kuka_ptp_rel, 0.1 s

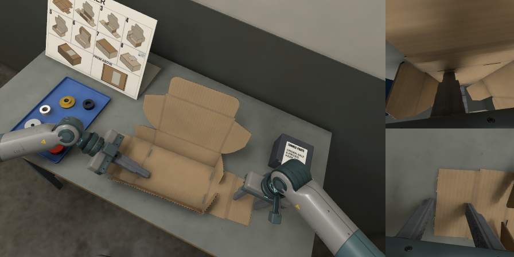R joints 70 68 -80 112 -97 82 -127, 516 -398 20, 1 8 -100, 17 98 8, 64. L joints 47 33 -65 103 -83 50 -49, 522 -55 19, -9 -86 -50, 99 -11 0, 0. Torso joints 660. Camera 266 -156 806, 51 -2 -86, 20 -97 14

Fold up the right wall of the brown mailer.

R: PTP_REL {A1 0.28, A2 -0.01, A3 -0.54, A4 -0.01, A5 -0.02, A6 -0.30, A7 0.04}
L: GRIP(0.2)
